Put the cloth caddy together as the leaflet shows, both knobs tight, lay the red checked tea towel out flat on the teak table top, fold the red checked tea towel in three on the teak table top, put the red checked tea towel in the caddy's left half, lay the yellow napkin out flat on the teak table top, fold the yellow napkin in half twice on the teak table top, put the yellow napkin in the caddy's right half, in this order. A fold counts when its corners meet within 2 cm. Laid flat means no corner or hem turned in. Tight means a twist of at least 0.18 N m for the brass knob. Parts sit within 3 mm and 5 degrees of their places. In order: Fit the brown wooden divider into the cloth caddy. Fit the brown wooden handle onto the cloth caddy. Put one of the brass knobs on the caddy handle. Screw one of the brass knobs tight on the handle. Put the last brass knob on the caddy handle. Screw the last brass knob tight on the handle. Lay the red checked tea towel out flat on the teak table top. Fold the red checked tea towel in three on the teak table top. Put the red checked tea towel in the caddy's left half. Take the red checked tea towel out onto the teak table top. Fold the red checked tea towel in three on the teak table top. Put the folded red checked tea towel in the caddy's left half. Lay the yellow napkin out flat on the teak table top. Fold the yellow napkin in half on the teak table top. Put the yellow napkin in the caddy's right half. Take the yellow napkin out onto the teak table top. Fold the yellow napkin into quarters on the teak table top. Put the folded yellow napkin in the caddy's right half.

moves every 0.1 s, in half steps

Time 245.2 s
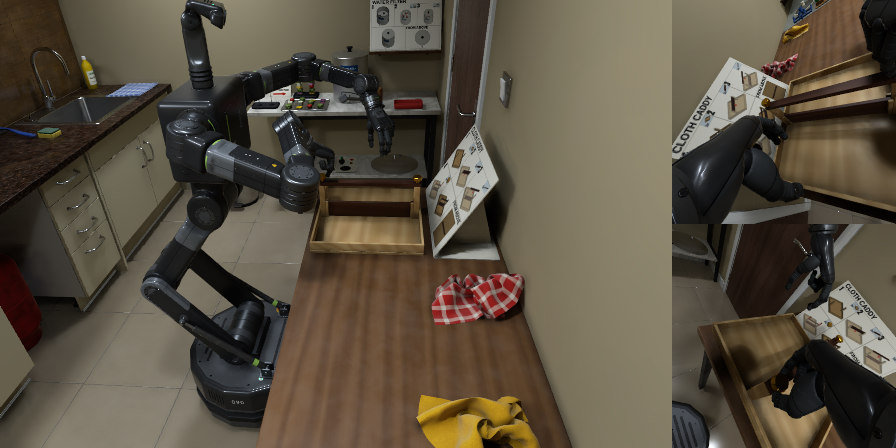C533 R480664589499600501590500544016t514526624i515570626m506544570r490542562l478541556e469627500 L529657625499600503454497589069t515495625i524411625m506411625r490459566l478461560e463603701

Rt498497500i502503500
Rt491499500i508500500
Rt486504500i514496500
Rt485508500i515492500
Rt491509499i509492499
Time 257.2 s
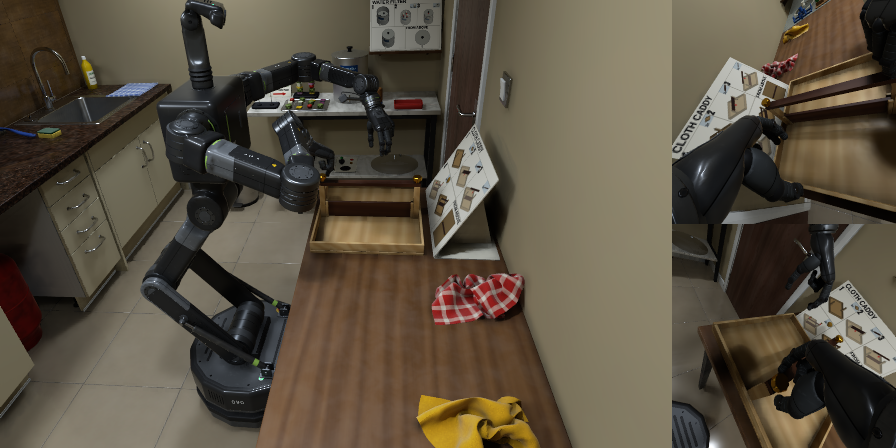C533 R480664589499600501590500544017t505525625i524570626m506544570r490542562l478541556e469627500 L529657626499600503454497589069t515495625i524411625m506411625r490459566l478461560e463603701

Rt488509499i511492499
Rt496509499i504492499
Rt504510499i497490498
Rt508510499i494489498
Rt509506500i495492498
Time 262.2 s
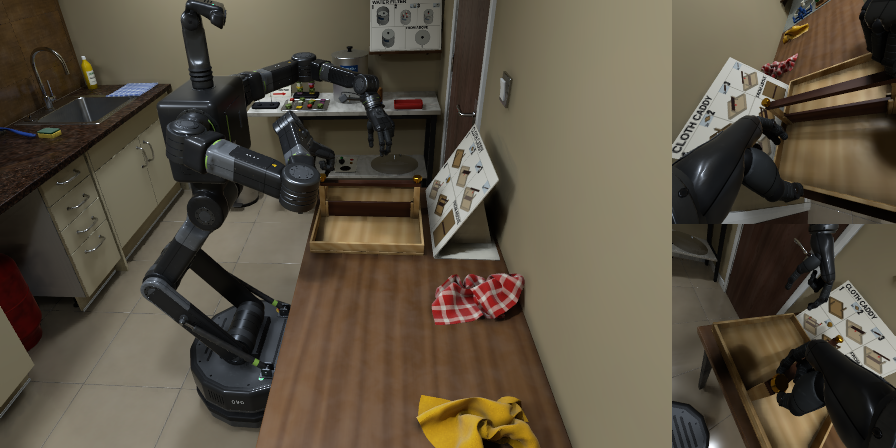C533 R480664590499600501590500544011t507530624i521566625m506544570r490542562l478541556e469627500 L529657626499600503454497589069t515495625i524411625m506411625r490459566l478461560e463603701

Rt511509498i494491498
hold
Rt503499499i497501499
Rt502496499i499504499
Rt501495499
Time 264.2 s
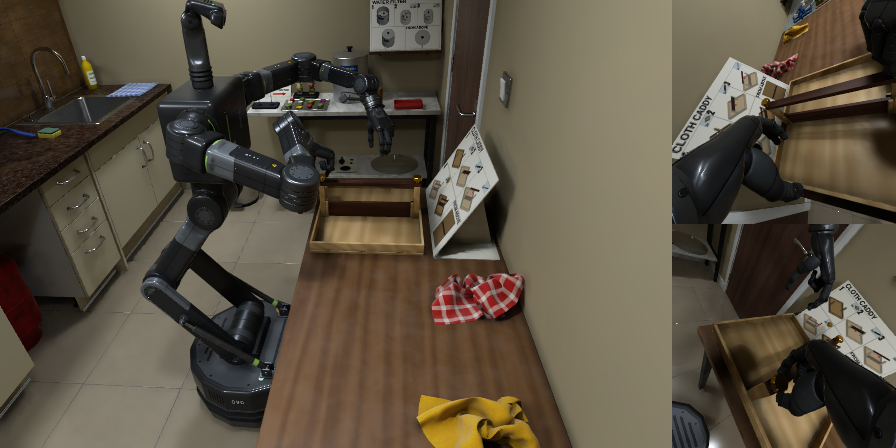C533 R480664589499600501590500544012t508529624i520567625m506544570r490542562l478541556e469627500 L529657625499600503454497589069t515495625i524411625m506411625r490459566l478461560e463603701

Ri495491497
R496498498t505499500i496500500
Rt502497500i498502500
Rt501496500i500504500
Rt498497500i503503500
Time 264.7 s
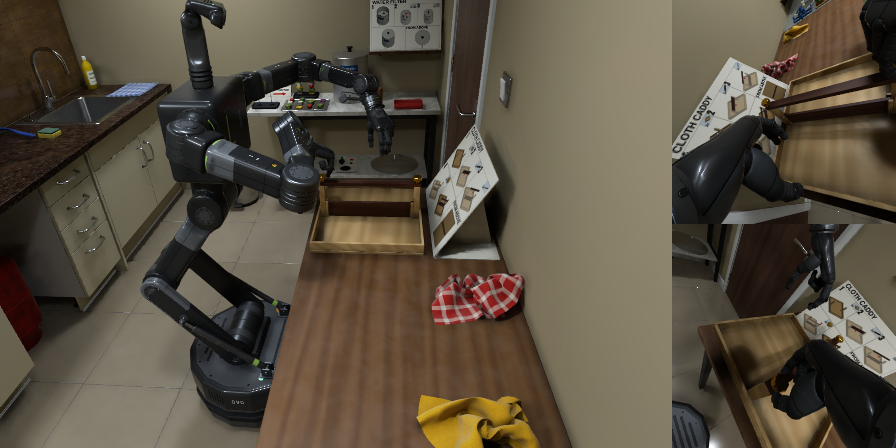C533 R480664589499600501590500544018t514525624i515571625m506544570r490542562l478541556e469627500 L529657626499600503454497589069t515495625i524411625m506411625r490459566l478461560e463603701

Rt492499500i509500500
Rt486504500i514496500
Rt484508500i514492500
Rt490509500i508492500
Rt499510499i501491499
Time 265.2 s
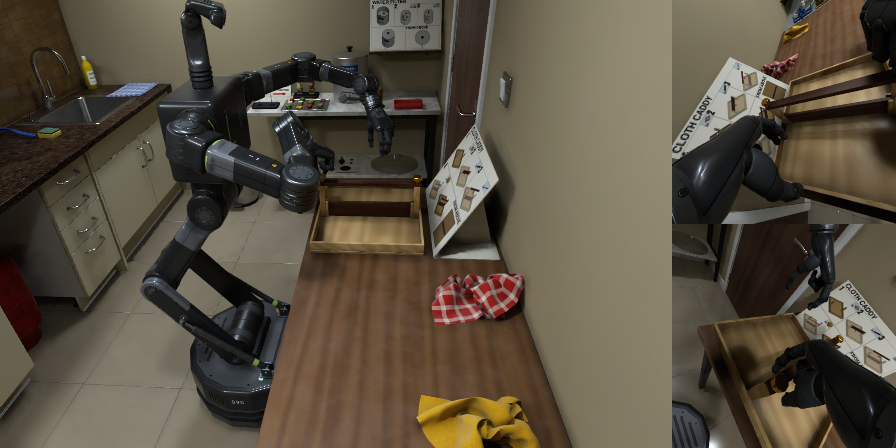C533 R480664589499600501590500544008t496532625i532563625m506544570r490542562l478541556e469627500 L529657626499600503454497589069t515495625i524411625m506411625r490459566l478461560e463603701

Rt507511499i495490498
Rt509510499i494490498
Rt509505500i495492498
Rt509504500i495493498
Rt510504499i494494497
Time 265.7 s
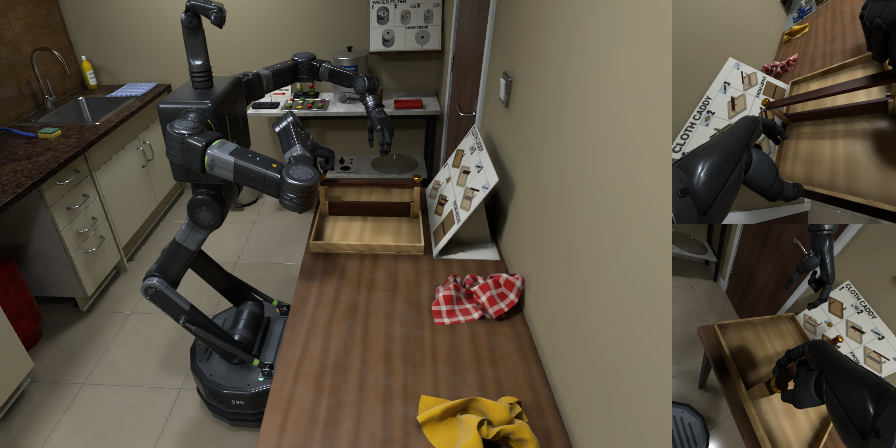C533 R480664589499600501590500544004t501535624i529562626m506544570r490542562l478541556e469627500 L529657625499600503454497589069t515495625i524411625m506411625r490459566l478461560e463603701

Rt511504499i493494497
Rt512505498i493493497
Rt512506498i493493497
Rt511507497i493492497
Rt510508497
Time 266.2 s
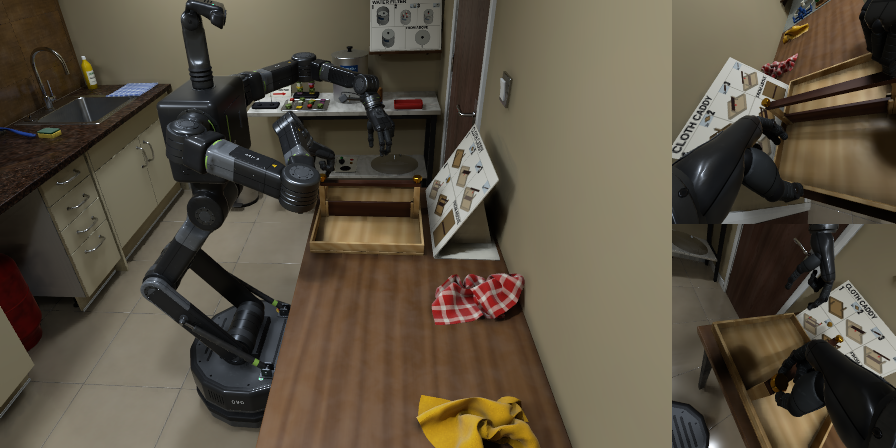C533 R480664589499600501590500544012t510530624i518567625m506544570r490542562l478541556e469627500 L529657625499600503454497589069t515495625i524411625m506411625r490459566l478461560e463603701

Rt509509497i497490497
Rt504498500i498501500
Rt502495500i499504500
Rt500495500i501504500
Rt495498500i506502500
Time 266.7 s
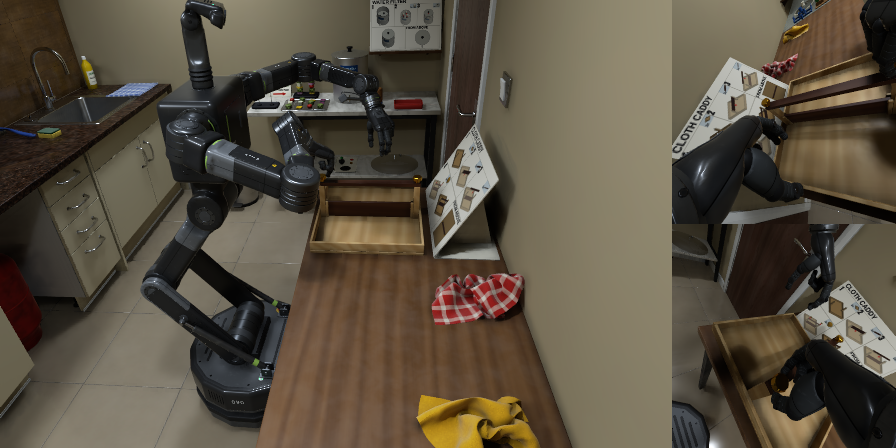C533 R480664589499600501590500544019t514524624i516571625m506544570r490542562l478541556e469627500 L529657626499600503454497589069t515495625i524411625m506411625r490459566l478461560e463603701

Rt488502500i512498500
Rt484507500i514494500
Rt487509500i511492500
Rt495509500i504491499
Rt504510500i497490499
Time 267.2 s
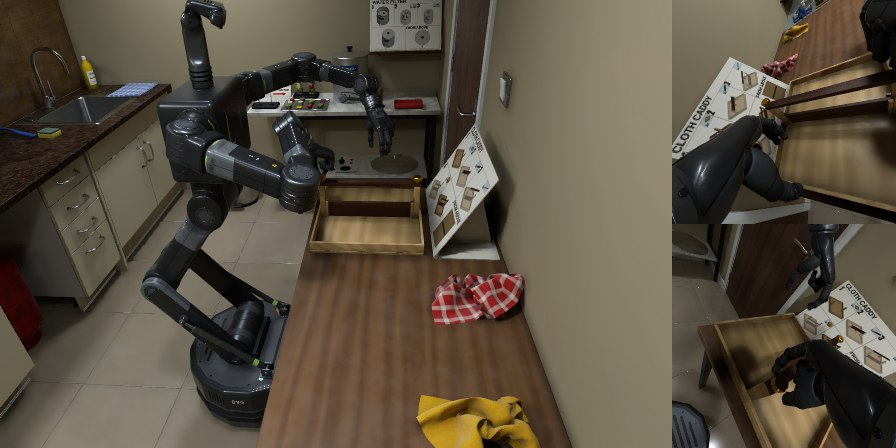C533 R480664589499600501590500544005t497533624i531562625m506544570r490542562l478541556e469627500 L529657625499600503454497589069t515495625i524411625m506411625r490459566l478461560e463604701

Rt509511499i494489498
Rt510506500i495492498
Ri495493498
Rt509504499i495494497
Rt510505499i494494497
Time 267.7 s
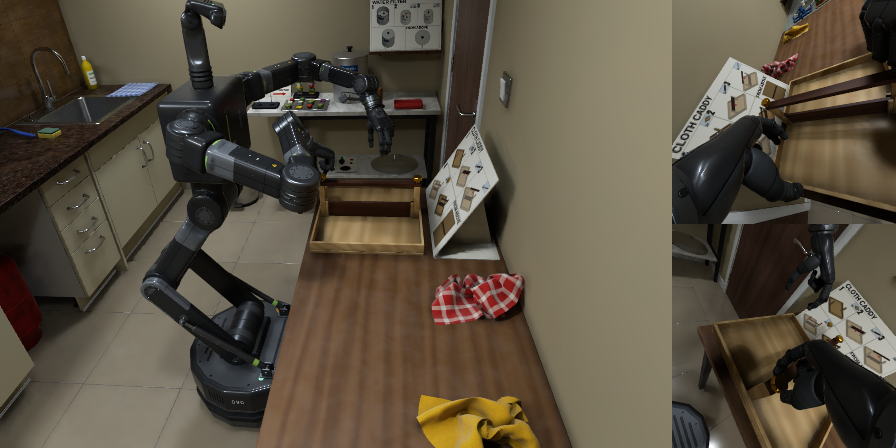C533 R480664589499600501590500544005t501534624i528563626m506544570r490542562l478541556e469627500 L529657625499600503454497589069t515495625i524411625m506411625r490459566l478461560e463603701

Rt511505498i493494497
Rt512505498i493493497
Rt512506497i493492497
Rt511508497i494491497
Ri495491498
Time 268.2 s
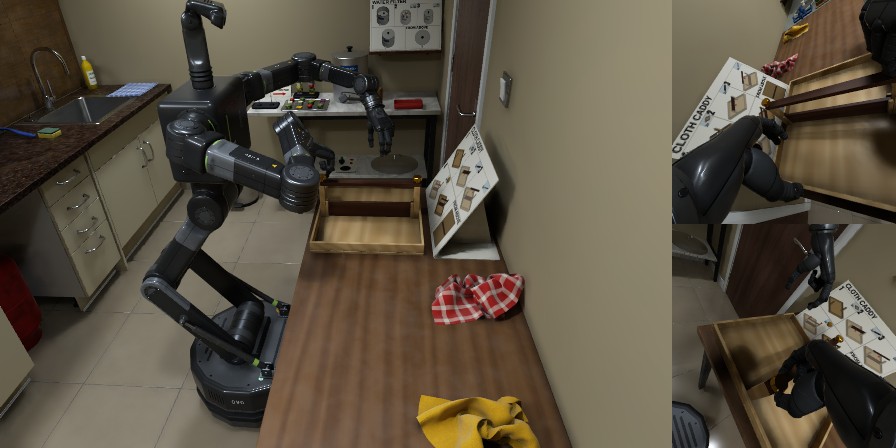C533 R480664589499600501590500544012t511529624i517567625m506544570r490542562l478541556e469627500 L529657625499600503454497589069t515495625i524411625m506411625r490459566l478461560e463603701

Rt504499500i497501500
Rt502496500i498503500
Rt501495500i500504500
R498498499t497497500i503503500
Rt490500500i510500500
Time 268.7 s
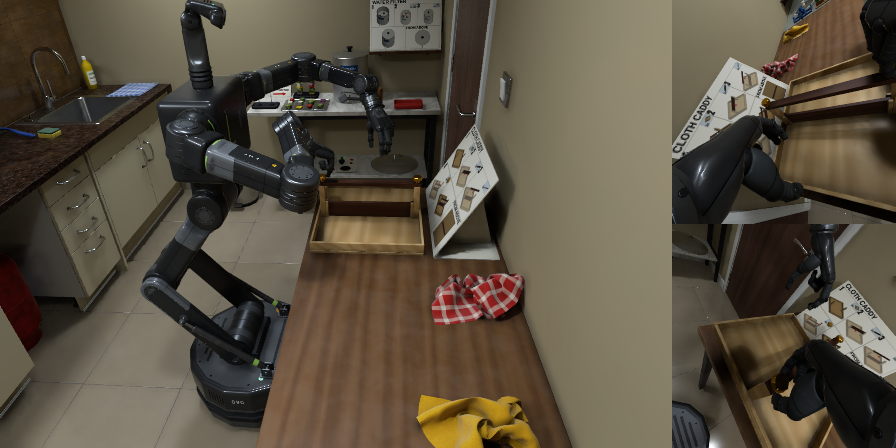C533 R480664590499600501590500544019t512524624i517572625m506544570r490542562l478541556e469627500 L529657626499600503454497589069t515495625i524411625m506411625r490459566l478461560e463603701

Rt485505500i514495500
Rt485508500i514492500
Rt493509500i508492500
Rt501510500i500491499
Rt508511499i495490497
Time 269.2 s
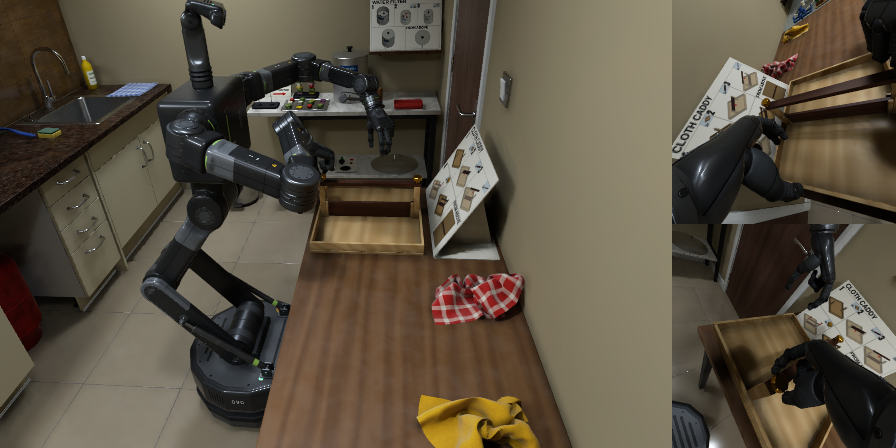C533 R480664590499600501590500544003t498535624i531561625m506544570r490542562l478541556e469627500 L529657625499600503454497589069t515495625i524411625m506411625r490459566l478461560e463604701

Rt509510499i494490497
Rt509505500i495493498
Rt509504500i495494498
Rt510504499i494494498
Rt510505498i493494497
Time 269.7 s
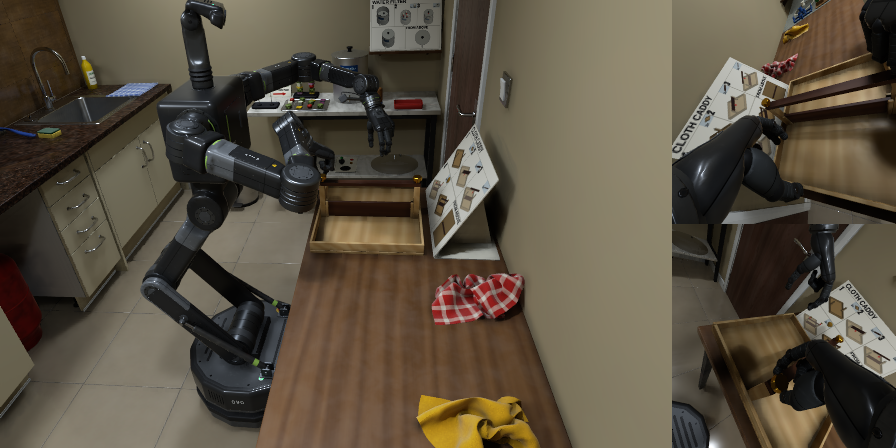C533 R480664590499600501590500544006t502533624i527563626m506544570r490542562l478541556e469627500 L529657625499600503454497589069t515495625i524411625m506411625r490459566l478461560e463603701

Rt511505498i492494497
Rt512506498i493493497
Rt511508498i493492498
Rt510509497
Rt508510497i497491498
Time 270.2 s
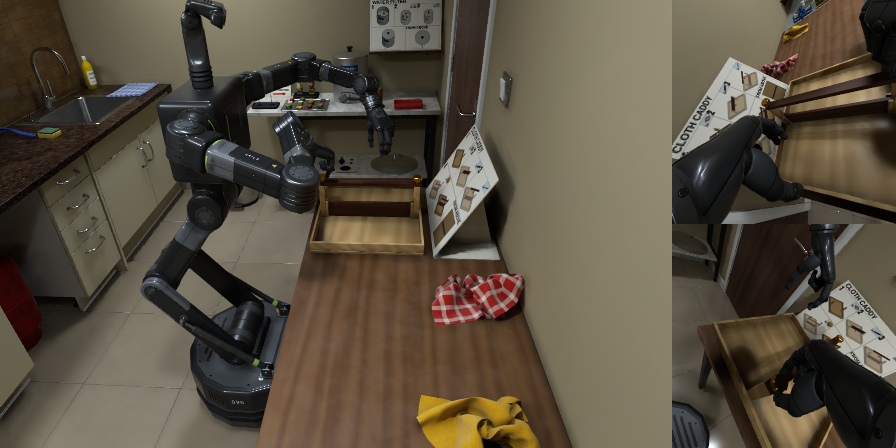C533 R480664589499600501590500544013t512528624i516567626m506544570r490542562l478541556e469627500 L529657625499600503454497589069t515495625i524411625m506411625r490459566l478461560e463603701

Rt503498500i498502500
Rt501496500i499505500
Rt499496500i501504500
Rt493499500i507502500
Rt487503500i513497500
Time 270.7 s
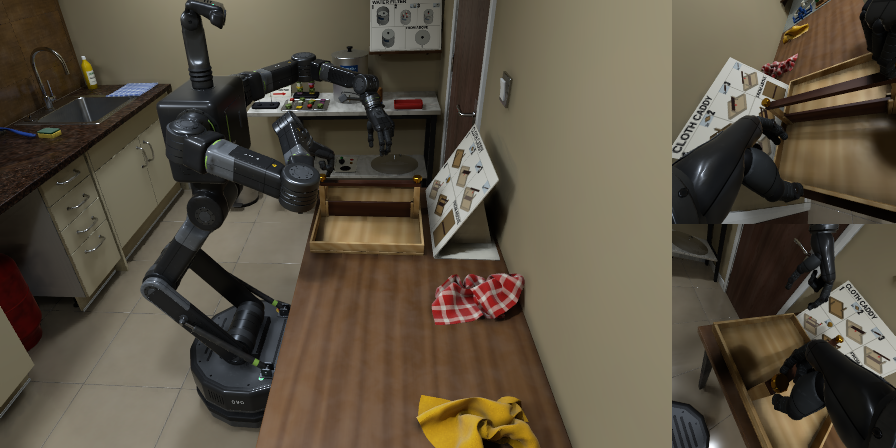C533 R480664590499600501590500544019t510524624i519571626m506544570r490542562l478541556e469627500 L529657626499600503454497589069t515495625i524411625m506411625r490459566l478461560e463603701

Rt485507500i515493500
Rt489509499i510492499
Rt498509500i503491499
Rt505510499i496490498
Rt509510499i494490498
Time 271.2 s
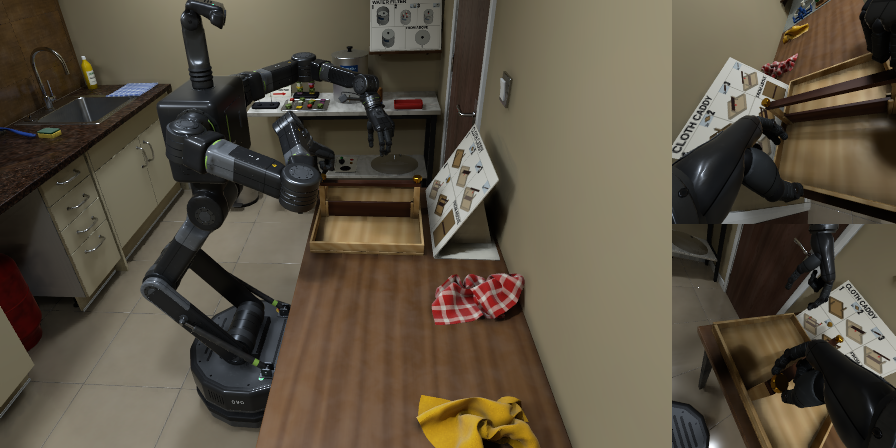C533 R480664590499600501590500544002t499536624i530561625m506544570r490542562l478541556e469627500 L529657626499600503454497589069t515495625i524411625m506411625r490459566l478461560e463604701

Rt509506500i495493498
Rt508505500i495493498
Rt509504500i494494498
Rt510505498i494494497
Rt511505498i493494497
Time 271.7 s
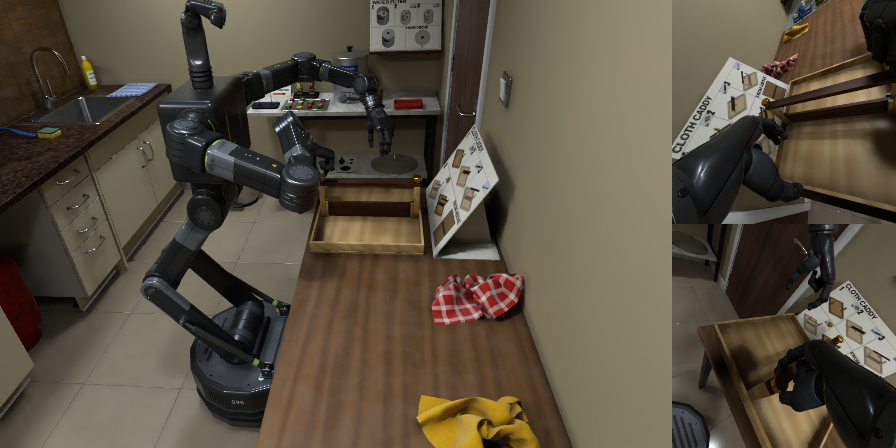C533 R480664590499600501590500544007t503532624i526564625m506544570r490542562l478541556e469627500 L529657626499600503454497589069t515495625i524411625m506411625r490459566l478461560e463603701

Rt512506497i493493497
Rt512507498i493493498
Rt510509498i494492498
Rt509510497
Rt503499500i497501500
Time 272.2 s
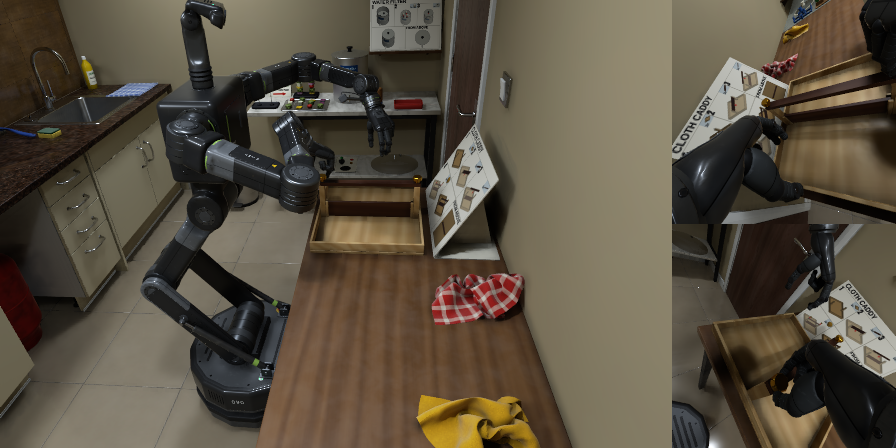C533 R480664589499600501590500544013t513528624i516567626m506544570r490542562l478541556e469627500 L529657625499600503454497589069t515495625i524411625m506411625r490459566l478461560e463603701

Rt502496500i499504500
Ri500504500
Rt496498499i505503499
Rt489501500i511499500
Rt484506500i514494500
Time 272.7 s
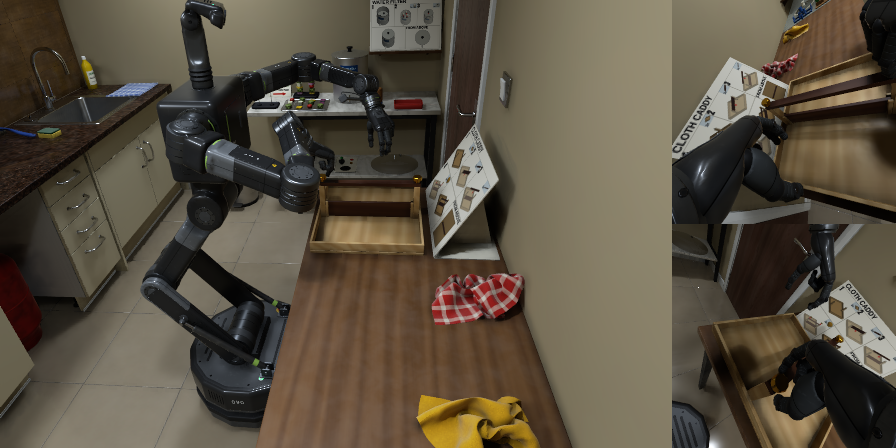C533 R480664590499600501590500544018t507525624i523571625m506544570r490542562l478541556e469627500 L529657626499600503454497589069t515495625i524411625m506411625r490459566l478461560e463603701

Rt486508500i513492500
Rt494509499i506492499
Rt503510499i499491498
Rt508511499i494490498
Rt509507500
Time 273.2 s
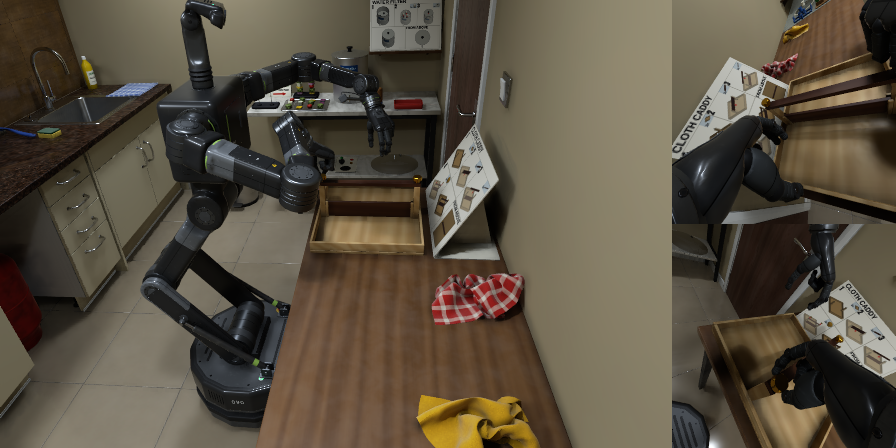C533 R480664590499600501590500544002t500536624i530561625m506544570r490542562l478541556e469627500 L529657626499600503454497589069t515495625i524411625m506411625r490459566l478461560e463604701

Rt508505500i495493499
Rt509504500i495494498
Rt510504499i494494497
Rt511505498i493494497
Rt511506498i492494497
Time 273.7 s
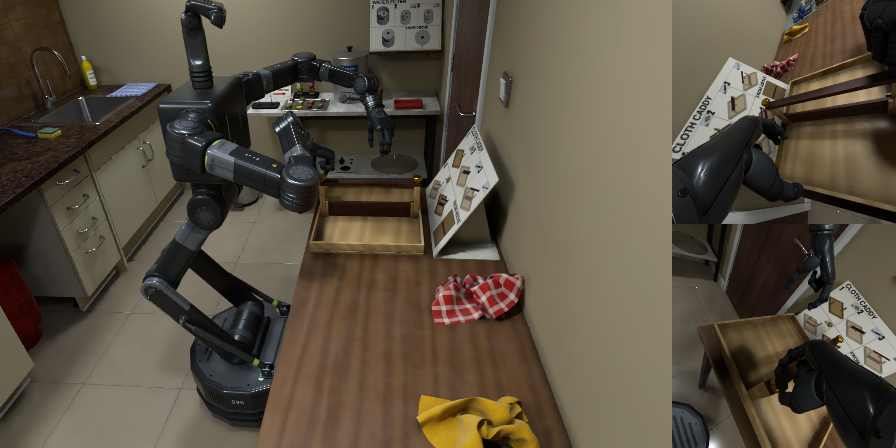C533 R480664590499600501590500544008t505531624i525565625m506544570r490542562l478541556e469627500 L529657626499600503454497589069t515495625i524411625m506411625r490459566l478461560e463604701

Rt511507498i492493498
Rt511508498i494492498
Rt510509497i496491497
Rt505500499i497500499
Rt503497500i498503500
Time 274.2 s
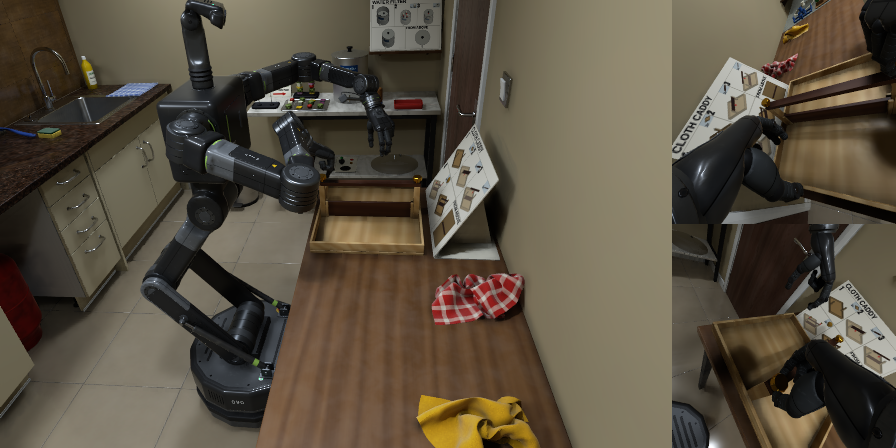C533 R480664589499600501590500544014t514527624i516568625m506544570r490542562l478541556e469627500 L529657625499600503454497589069t515495625i524411625m506411625r490459566l478461560e463603701

Rt501496500i499505500
Rt498497500i502503500
Rt491500500i508500500
Rt486504500i514496500
Rt485508500i515493500
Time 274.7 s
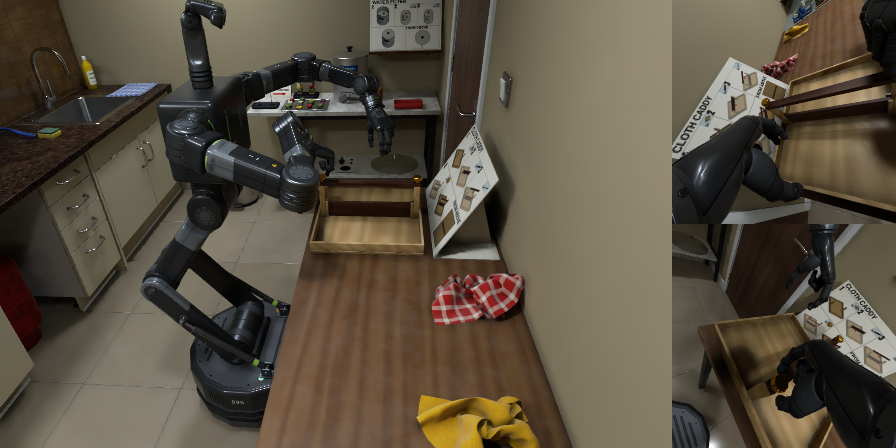C533 R480664589499600501590500544016t503526625i526569625m506544570r490542562l478541556e469627500 L529657626499600503454497589069t515495625i524411625m506411625r490459566l478461560e463603701

Rt491509500i509492500
Rt499510499i501491499
Rt506511499i495490498
Rt508510499i493490498
Rt509505500i495493498
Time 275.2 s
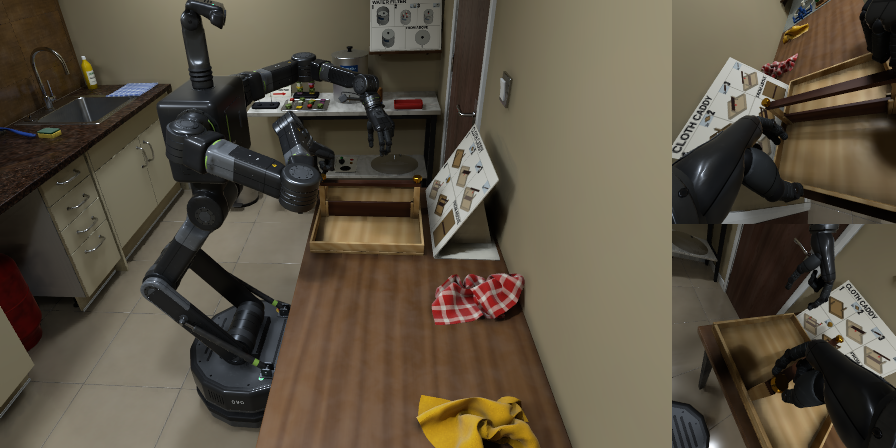C533 R480664590499600501590500544002t499536624i530562626m506544570r490542562l478541556e469627500 L529657626499600503454497589069t515495625i524411625m506411625r490459566l478461560e463604701

Ri495493498
Rt510504499i495493497
Rt510505498i493494497
Rt511505498i492494497
Rt511506498i492493497
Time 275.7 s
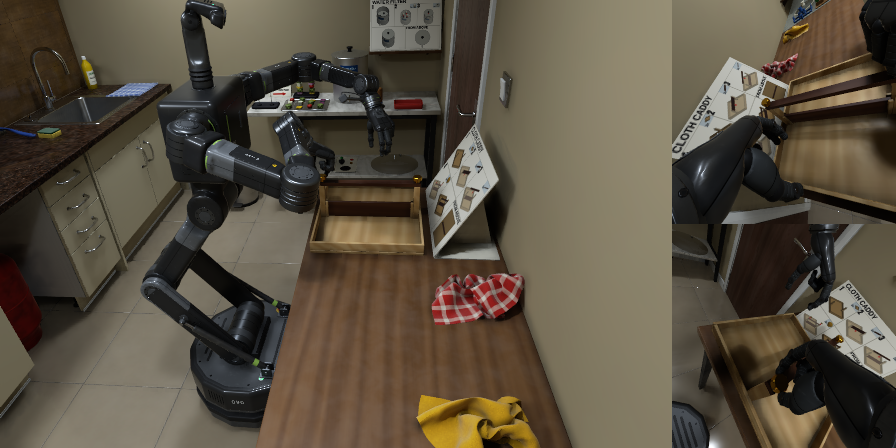C533 R480664590499600501590500544010t506530624i523566625m506544570r490542562l478541556e469627500 L529657625499600503454497589069t515495625i524411625m506411625r490459566l478461560e463603701

Rt511508497i493492497
Rt510509497
Rt508510497i497491498
Rt503499500i498501500
Rt502496500i499505500
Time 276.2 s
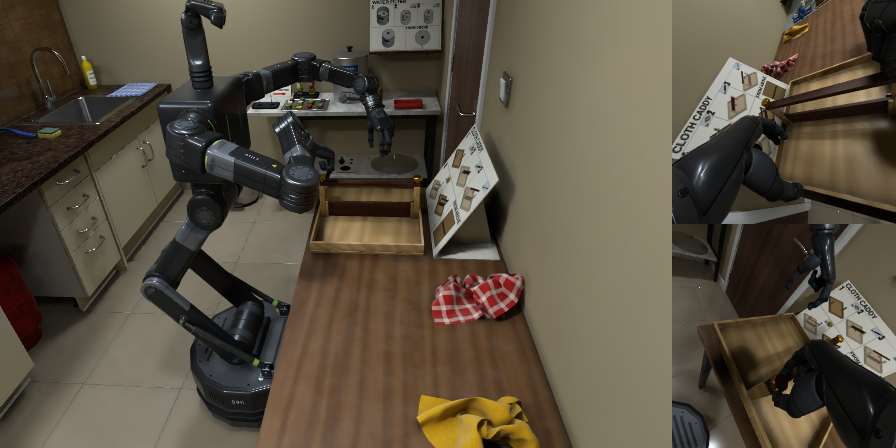C533 R480664589499600501590500544014t514527624i515568625m506544570r490542562l478541556e469627500 L529657625499600503454497589069t515495625i524411625m506411625r490459566l478461560e463603701

Rt500496500i501504500
Rt494498500i506502500
Rt488502500i512498500
Rt484507500i515493500
Rt488509500i511492500
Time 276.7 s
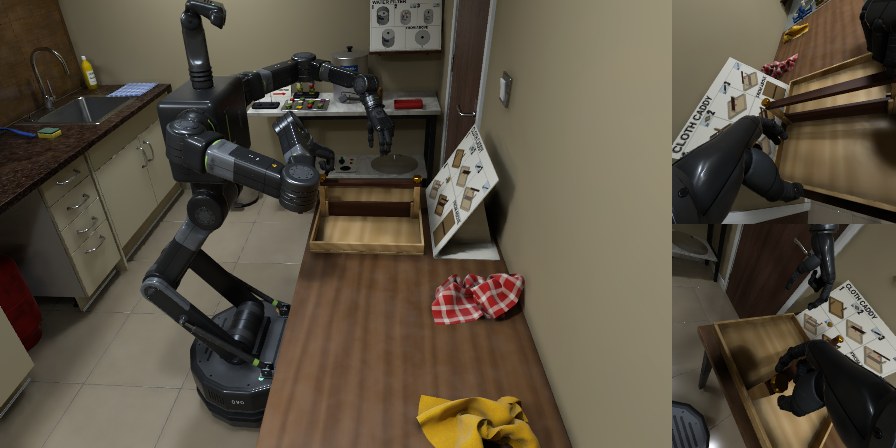C533 R480664590499600501590500544013t500528625i529567625m506544570r490542562l478541556e469627500 L529657626499600503454497589069t515495625i524411625m506411625r490459566l478461560e463603701

Rt496509499i504492499
Rt504510499i497491498
Rt508510499i494490498
Rt509506500
Ri495493498
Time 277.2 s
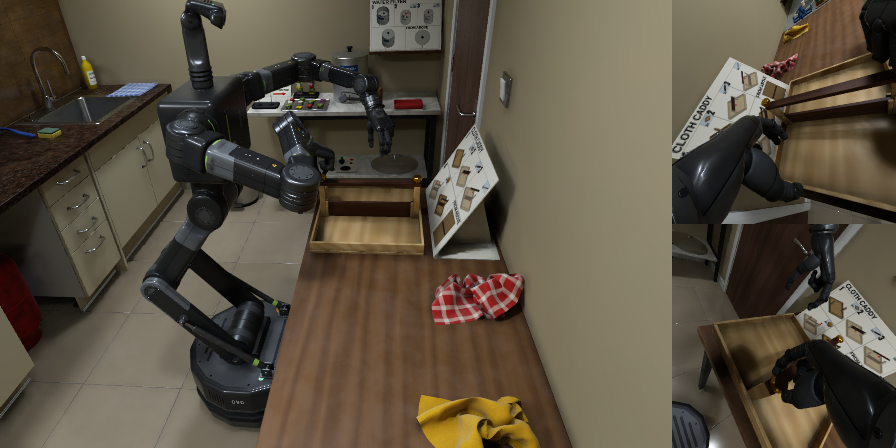C533 R480664590499600501590500544003t500535624i530562626m506544570r490542562l478541556e469627500 L529657626499600503454497589069t515495625i524411625m506411625r490459566l478461560e463603701

Rt509505500
R496500498t509505499i495493497
Rt509505499i494493498
Rt510505498i494493497
Rt510506498i494493497
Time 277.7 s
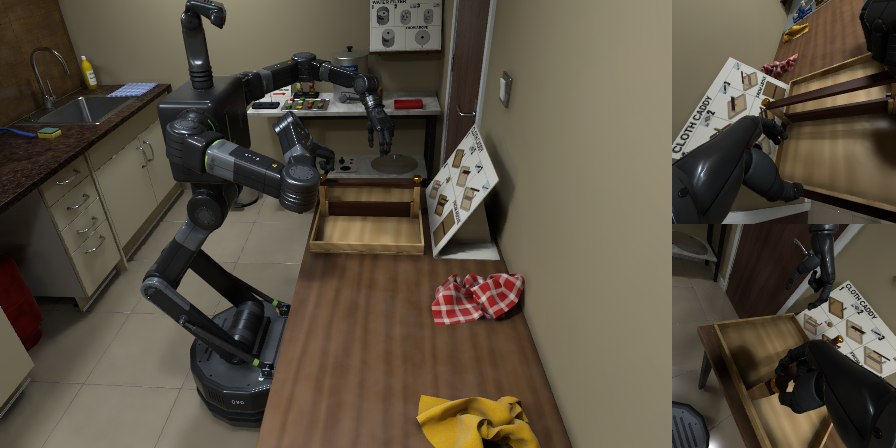C533 R480664590499600501590500544008t504532624i525565626m506544570r490542562l478541556e469627500 L529657626499600503454497589069t515495625i524411625m506411625r490459566l478461560e463603701

Ri495492497
Rt508508498
Rt502499500i499500500
Rt500496500i501503500
Rt499495500i501504500
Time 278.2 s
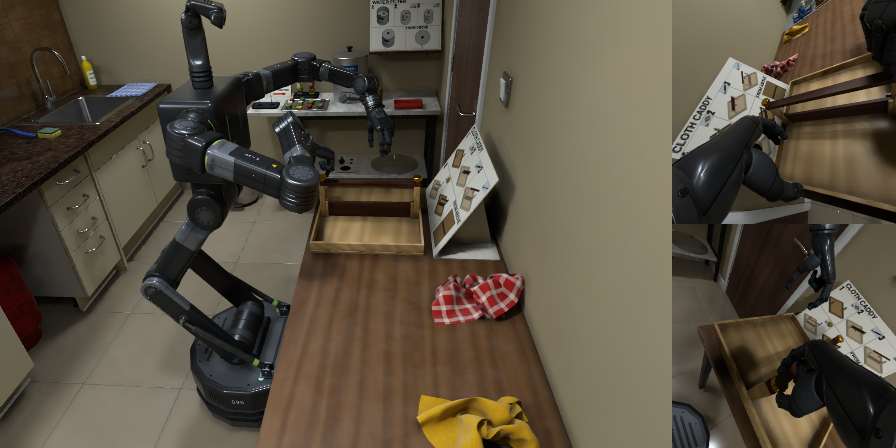C533 R480664589499600501590500544014t507528624i522569625m506544570r490542562l478541556e469627500 L529657625499600503454497589069t515495625i524411625m506411625r490459566l478461560e463603701

Rt497497500i503502500
Rt493501500i506499500
Rt491505500i509495500
Rt491507500i508494500
Rt497507500i504493500
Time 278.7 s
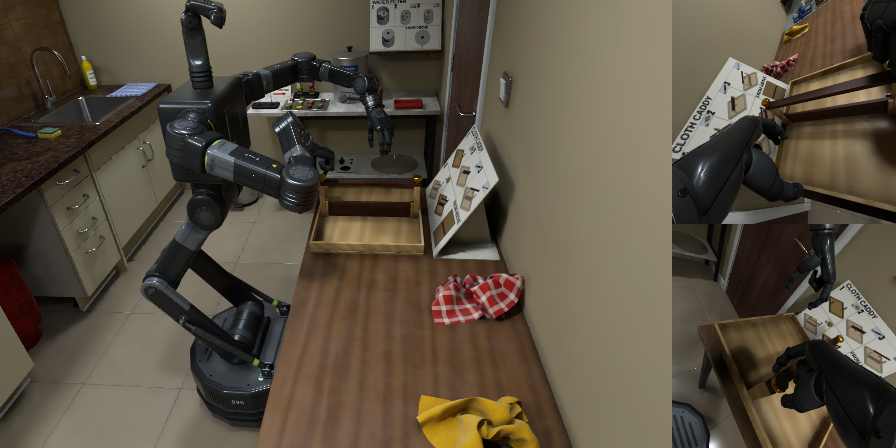C533 R480664589499600501590500544010t496530624i532565625m506544570r490542562l478541556e469628500 L529657626499600503454497589069t515495625i524411625m506411625r490459566l478461560e463603701

Rt503509500i498492499
Rt508510499i494490498
Rt508510499i493490497
Rt508505500i495493498
hold
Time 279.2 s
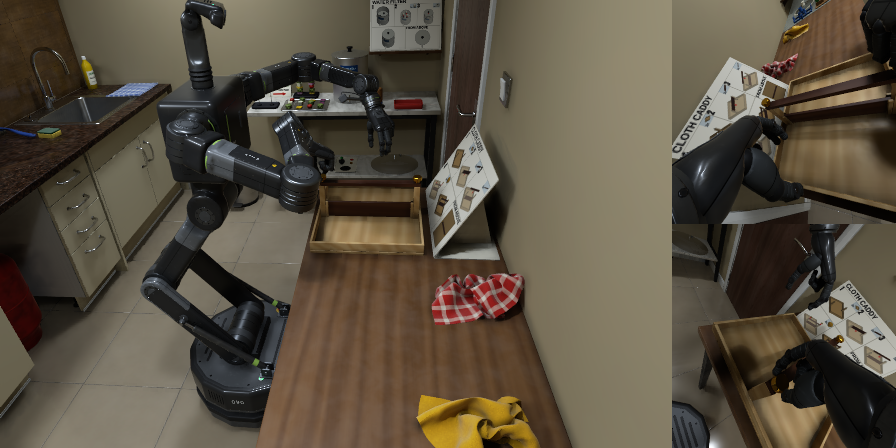C533 R480664590499600501590500544003t500535624i529562626m506544570r490542562l478541556e469628500 L529657626499600503454497589069t515495625i524411625m506411625r490459566l478461560e463604701

Rt508505500
hold
hold
Rt507506499i496493497
hold
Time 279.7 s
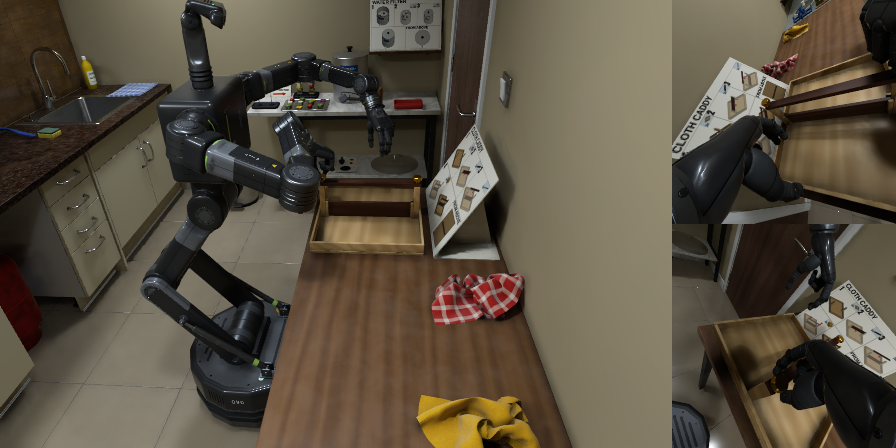C533 R480664590499600501590500544005t502534624i528563625m506544570r490542562l478541556e469628500 L529657625499600503454497589069t515495625i524411625m506411625r490459566l478461560e463603701

Rt507506499
hold
Rt502506499i498494498
Rt498500500i501499500
Rt495497500i503502500
Rt498496500i501504500
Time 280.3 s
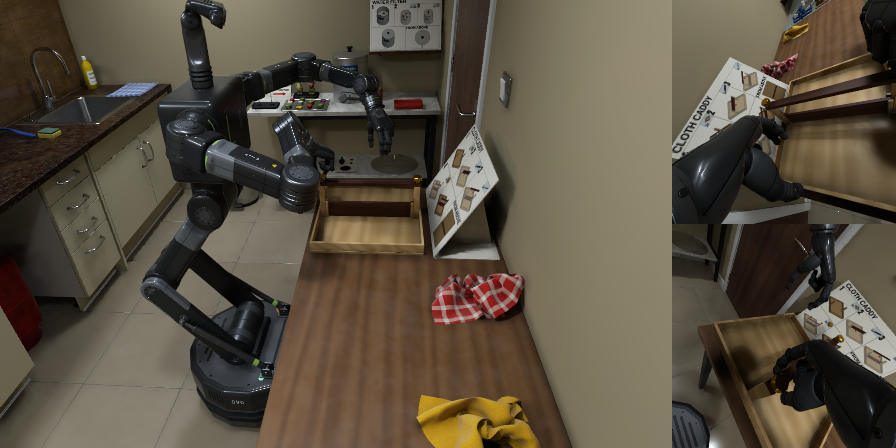C533 R480664590499600501590500544008t499532624i530564625m506544570r490542562l478541556e469628500 L529657626499600503454497589069t515495625i524411625m506411625r490459566l478461560e463603701

Rt504494500i496506500
Rt511493500i489507500
Rt514494500i487505500
Rt499501500i501499500
Rt502499500i498499500m500499503r500499501l500499501
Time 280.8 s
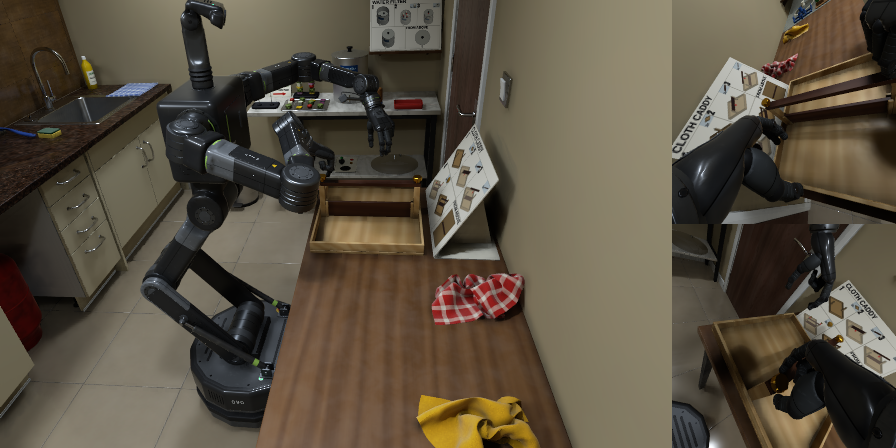C533 R480664589499600501590500544017t508526625i522571626m506544570r490542563l478541556e469627500 L529657626499600503454497589069t515495625i524411625m506411625r490459566l478461560e463603701

Rt505497500i497500500m500499505r500499503l500500502
Rt508496500i493501500r500499503l500500502
Rt505507500i496498500l501499502
Rt501506500i498496500
Rt500506500i499495500
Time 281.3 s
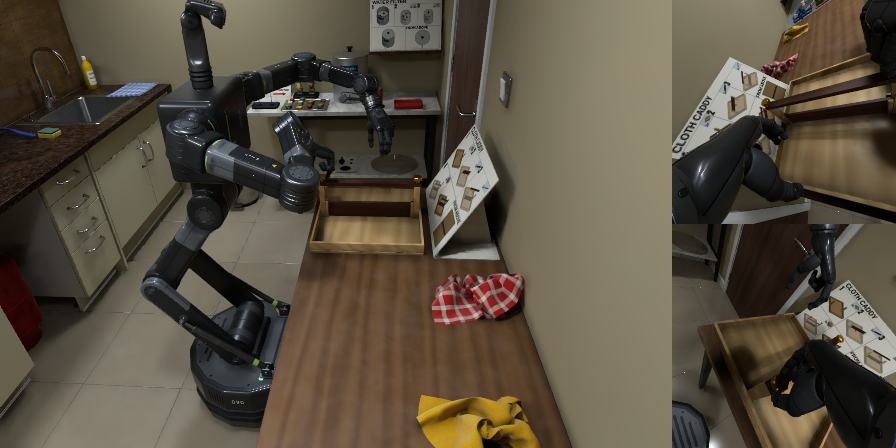C533 R480664589499600501590500544014t514527625i515569626m506543574r490540566l479539559e469627500 L529657625499600503454497589069t515495625i524411625m506411625r490459566l478461560e463604701

Rt501502499i500498499
Rt501506498i501494498m500500499
Rt501510497i501491497m500500497r500500497l500500497
hold
Ri501492499m500500497r500500497
Rm500500497r500500497l501500498
Rm500500497l501501498
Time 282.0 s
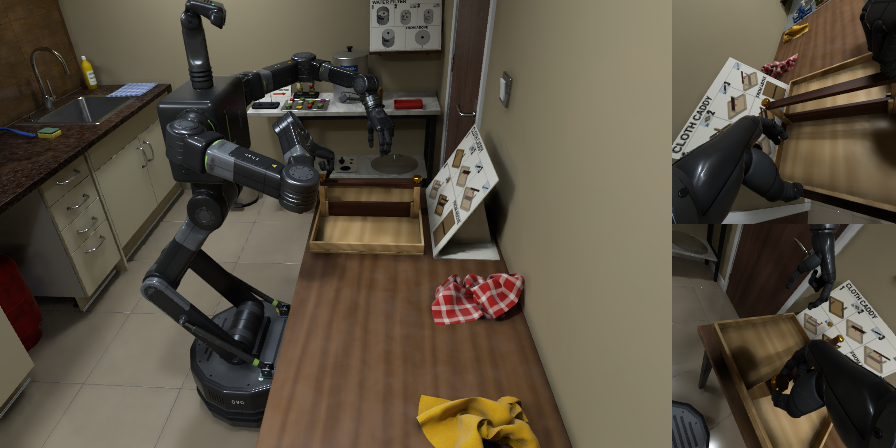C533 R480665589499600501590500544013t515528624i515568625m507544570r490540562l479539556e469628500 L529657625499600503454497589069t515495625i524411625m506411625r490459566l478461560e463603701

hold
Rm500500497r500500497l500500498
hold
Ri501492498m500500497r500501497l500500498
hold
Rm500500497r500501498l500501499
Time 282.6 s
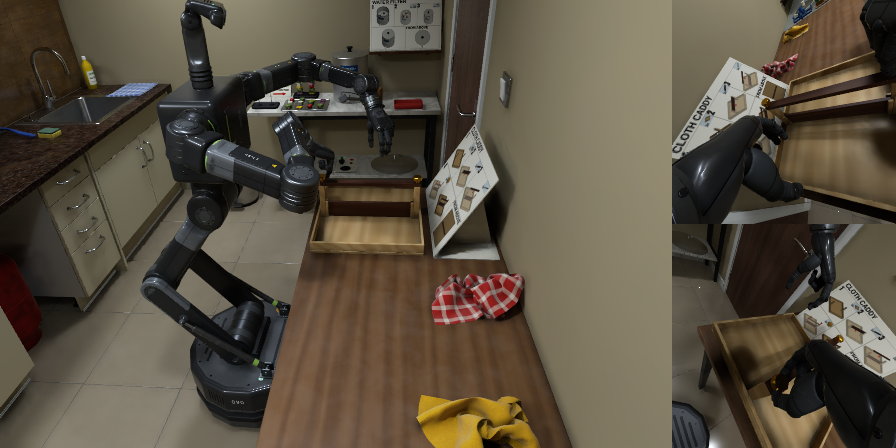C533 R480664589499600501590500544013t515528624i515568625m507544565r490541558l479540552e469628500 L529657625499600503454497589069t515495625i524411625m506411625r490459566l478461560e463604701

hold
hold
Rm500501499r499501499l500501499
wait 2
Rt501504499i501496499m500499502r500499501l500499501
Rt500496500i500504500m500499503r501499502l501499502
Rt498495500i502505500m500499503r501499503l501499503
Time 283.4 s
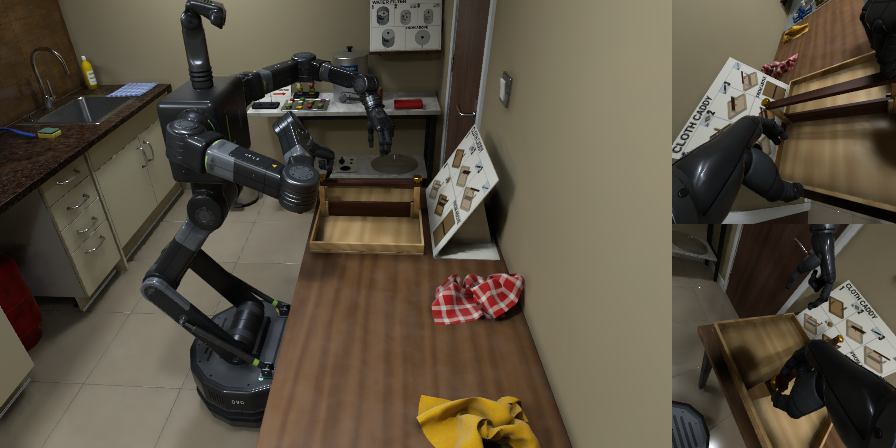C533 R480664589499600501590500544016t514526624i515570625m507543565r490541558l478541552e469628500 L529657626499600503454497589069t515495625i524411625m506411625r490459566l478461560e463604701

Rt492498500i507503500m500500503r500500503
Rt486503500i513497500l500500502
Rt484508500i515493500m500500502r500500502
Rt489509500i510491500l500500501
Rt498509500i503491500m500500501l500500501
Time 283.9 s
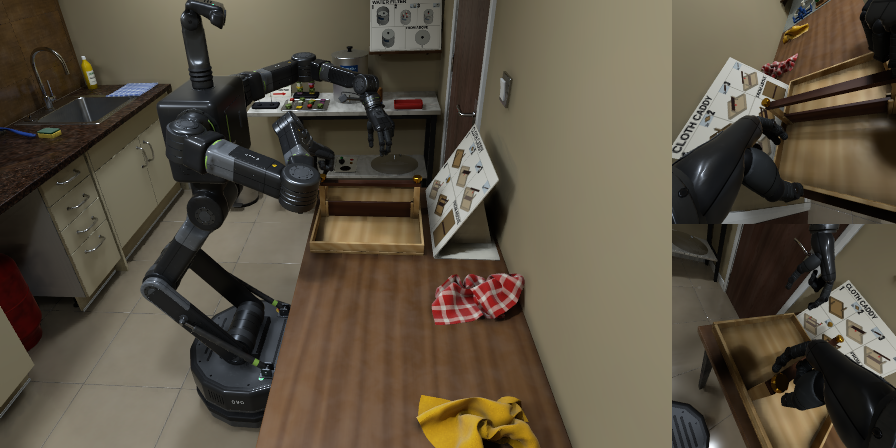C533 R480664590499600501590500544008t496531625i532565625m507543568r490541561l479540555e469627500 L529657626499600503454497589069t515495625i524411625m506411625r490459566l478461560e463603701

Rt505510499i496490498m500500501r500500501
Rt509511499i494490497
Rt509506500i495493498m500500501l501500501
Rt508504500i495494498r500500501
Rt509504499i494495498m500500501
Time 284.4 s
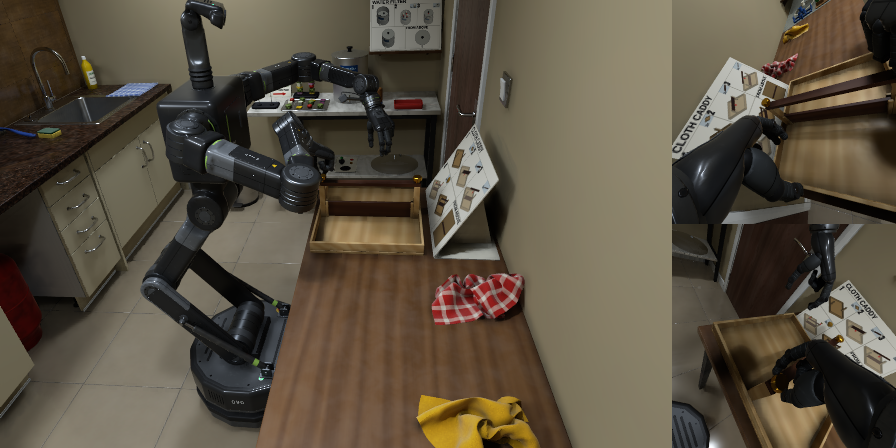C533 R480664590499600501590500544003t501535624i529562625m507543569r490541562l479540556e469628500 L529657625499600503454497589069t515495625i524411625m506411625r490459566l478461560e463603701

Rt510504499i493495498
Rt512505498i493494497
Rt512506498i492494497
Rt513507497i493493497
Ri494492498
